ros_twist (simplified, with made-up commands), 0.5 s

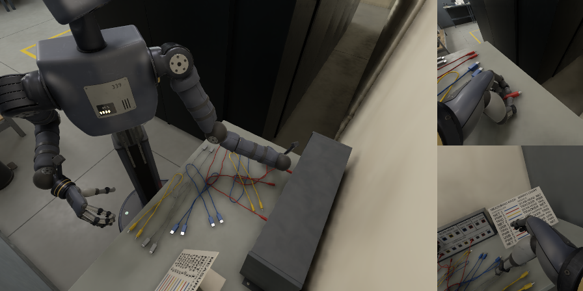R 314 -115 242, 22 86 -46, 97 -14 20, 96, tips 15 -12 123, 21 106 124, 4 106 125, -13 107 122, -28 104 102. L 252 635 -3, -12 49 -86, 97 23 0, 0, tips 17 -35 106, 19 -56 108, 6 -44 67, -9 -40 60, -21 -39 55. Base. Camera 777 26 979, -56 30 -77, 44 90 3

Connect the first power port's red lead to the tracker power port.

right_twist: {linear: {x: 0.000, y: 0.000, z: 0.000}, angular: {x: 0.00, y: 0.00, z: 0.00}}
right_gripper: {position: 0.096}
right_thumb: {thumb_x: 0.000, thumb_y: 0.000, thumb_z: 0.000}
right_index: {index_x: 0.000, index_y: 0.000, index_z: 0.000}
right_middle: {middle_x: 0.000, middle_y: 0.000, middle_z: 0.000}
right_ring: {ring_x: 0.000, ring_y: 0.000, ring_z: 0.000}
right_little: {little_x: 0.000, little_y: 0.000, little_z: 0.000}
left_twist: {linear: {x: 0.002, y: -0.002, z: 0.069}, angular: {x: 0.00, y: 0.00, z: -0.05}}
left_gripper: {position: 0.000}
left_thumb: {thumb_x: 0.000, thumb_y: -0.002, thumb_z: -0.001}
left_index: {index_x: 0.000, index_y: 0.002, index_z: -0.001}
left_middle: {middle_x: 0.000, middle_y: -0.002, middle_z: -0.007}
left_ring: {ring_x: -0.001, ring_y: -0.003, ring_z: -0.006}
left_little: {little_x: -0.002, little_y: -0.004, little_z: -0.004}
cmd_vel: {linear: {x: 0.000, y: 0.000}, angular: {z: 0.000}}
